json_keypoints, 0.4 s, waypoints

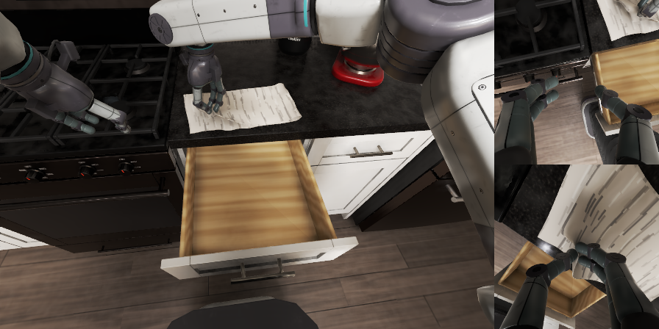R 669 30 971, 1 -1 -100, 71 -71 2, 0, tips 0 -7 146, 12 6 147, -12 10 146. L 522 230 1056, 33 -9 -94, -26 -97 0, 55, tips 0 37 146, 12 -35 147, -12 -35 147. Camera 182 -8 1352, 58 -9 -81, -12 -99 2
{"right": {"points": [667.1, 31.3, 1090.8, 661.5, 37.0, 970.6, 675.7, 22.9, 971.0], "thumb": [0.0, -6.7, 145.8], "index": [11.5, 5.9, 146.7], "middle": [-11.5, 9.7, 146.3]}, "left": {"points": [482.1, 241.1, 1168.8, 512.3, 194.2, 1056.2, 531.4, 266.3, 1056.0], "thumb": [0.0, 36.6, 145.7], "index": [11.5, -34.9, 146.7], "middle": [-11.5, -35.2, 146.8]}}

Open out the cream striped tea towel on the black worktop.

{"right": {"points": [670.0, 25.0, 1100.3, 664.4, 31.0, 980.2, 678.6, 16.9, 980.5], "thumb": [0.0, 24.5, 125.1], "index": [11.5, -18.5, 132.5], "middle": [-11.5, -15.1, 133.5]}, "left": {"points": [483.7, 241.3, 1168.1, 513.0, 194.5, 1055.1, 532.2, 267.2, 1054.9], "thumb": [0.0, 36.8, 146.0], "index": [11.5, -35.9, 146.9], "middle": [-11.5, -35.9, 146.9]}}
